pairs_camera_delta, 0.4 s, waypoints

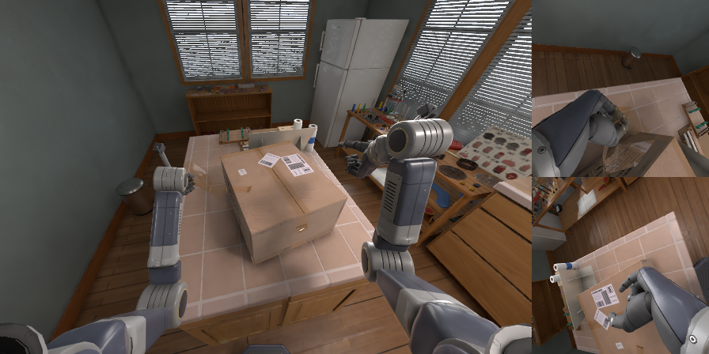R 246 -76 544, -44 -33 83, 57 61 55, 28, tips 15 17 124, 15 77 126, 6 43 74, -10 40 66, -21 39 59. L -294 0 690, 27 -17 95, 87 -38 -32, 0, tips 16 -41 122, 22 -49 125, 4 -49 122, -12 -47 120, -28 -49 110. Base. Head 0 41. Camera 1672, 0 -75 -66

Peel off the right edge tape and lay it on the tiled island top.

R: position x=+2 y=+1 z=+0 rotation rx=+0.0 ry=-0.1 rz=+0.1 grip=+1 thumb thumb_x=+0 thumb_y=-1 thumb_z=+1 index index_x=+0 index_y=+0 index_z=+0 middle middle_x=+0 middle_y=+0 middle_z=+0 ring ring_x=+0 ring_y=+0 ring_z=+0 little little_x=+0 little_y=+0 little_z=+0 | L: position x=+2 y=+0 z=-1 rotation rx=+0.1 ry=-0.1 rz=+0.1 thumb thumb_x=+2 thumb_y=-32 thumb_z=-17 index index_x=-5 index_y=+31 index_z=-19 middle middle_x=+2 middle_y=+13 middle_z=-9 ring ring_x=+1 ring_y=+3 ring_z=-2 little little_x=+0 little_y=+0 little_z=+0 | base forward=-1 left=-1 turn_left=+0.0 | head pan=+0.0 tilt=-0.1
